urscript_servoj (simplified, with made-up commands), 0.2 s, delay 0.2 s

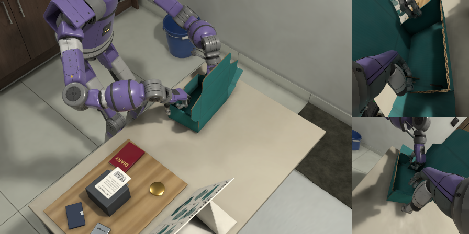R joints 78 44 -53 96 85 -67 -35, 519 -119 898, 2 2 -100, 30 95 3, 64, tips 15 7 124, 24 86 126, 6 87 126, -9 37 68. L joints 62 25 -36 92 43 -71 -22, 568 96 833, 12 14 -98, -59 80 4, 0, tips 13 -33 108, 20 -47 105, 7 -46 61, -10 -44 55. Torso joints 426. Base. Camera 1220 -1007 2246, -39 49 -78, 80 60 -3
right: servoj([1.3619, 0.7709, -0.9278, 1.6706, 1.4789, -1.1670, -0.6061])
right: rq_move(84)
right: set_thumb([0.015, 0.007, 0.124])
right: set_index([0.024, 0.086, 0.126])
right: set_middle([0.006, 0.087, 0.126])
right: set_ring([-0.009, 0.037, 0.068])
left: servoj([1.0812, 0.4340, -0.6307, 1.6099, 0.7491, -1.2447, -0.3856])
left: rq_move(255)
left: set_thumb([0.013, -0.033, 0.108])
left: set_index([0.020, -0.047, 0.105])
left: set_middle([0.007, -0.046, 0.061])
left: set_ring([-0.010, -0.044, 0.055])
set_torso([0.426])
set_base([0.000, 0.000, 0.0000])

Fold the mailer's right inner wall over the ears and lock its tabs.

right: servoj([1.3209, 0.8691, -0.9459, 1.8966, 1.2299, -1.0534, -0.1195])
right: rq_move(83)
right: set_thumb([0.015, 0.007, 0.125])
right: set_middle([0.006, 0.086, 0.126])
right: set_ring([-0.010, 0.040, 0.066])
left: servoj([1.0761, 0.4324, -0.6263, 1.5920, 0.7575, -1.2380, -0.3873])
left: set_thumb([0.020, -0.055, 0.095])
left: set_index([0.023, -0.036, 0.097])
left: set_middle([0.006, -0.045, 0.063])
left: set_ring([-0.010, -0.043, 0.056])
set_torso([0.424])
set_base([0.000, 0.000, 0.0003])
